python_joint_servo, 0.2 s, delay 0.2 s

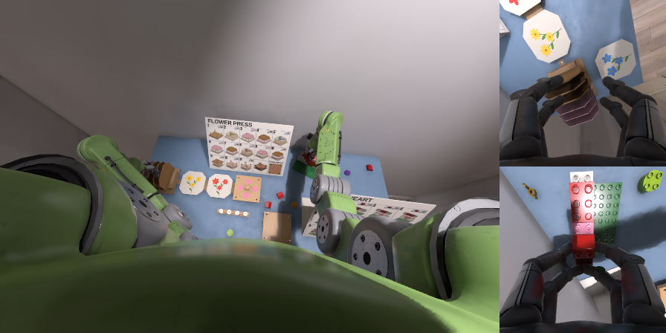R joints 8 17 22 53 144 112 -19, 566 -270 882, 0 0 -100, -90 44 0, 25, tips 18 -18 146, 18 22 146, -18 6 141, -18 -4 141. L joints 53 -28 64 75 58 -146 -21, 290 474 991, -1 0 -100, -89 45 0, 58, tips 19 37 146, 18 -37 147, -18 -37 147, -18 37 146. Torso joints 842. Base. Camera 92 7 1666, 41 4 -91, 11 -99 0
right.servo_j([0.148, 0.297, 0.385, 0.921, 2.505, 1.949, -0.327])
right.gripper.move(0.025)
right.move_thumb(0.018, -0.018, 0.146)
right.move_index(0.018, 0.022, 0.146)
right.move_middle(-0.018, 0.006, 0.141)
right.move_ring(-0.018, -0.004, 0.141)
left.servo_j([0.920, -0.489, 1.123, 1.309, 1.013, -2.540, -0.371])
left.gripper.move(0.058)
left.move_thumb(0.019, 0.037, 0.146)
left.move_index(0.018, -0.037, 0.147)
left.move_middle(-0.018, -0.037, 0.147)
left.move_ring(-0.018, 0.037, 0.146)
torso.move(0.842)
base.move(0.000, 0.000, 0.000)

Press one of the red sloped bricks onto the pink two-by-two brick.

right.servo_j([0.149, 0.316, 0.353, 0.899, 2.531, 1.904, -0.304])
right.gripper.move(0.010)
right.move_thumb(0.018, 0.009, 0.134)
right.move_index(0.018, -0.017, 0.126)
right.move_middle(-0.018, -0.014, 0.129)
right.move_ring(-0.018, 0.015, 0.130)
left.servo_j([0.915, -0.486, 1.123, 1.305, 1.012, -2.540, -0.366])
left.gripper.move(0.057)
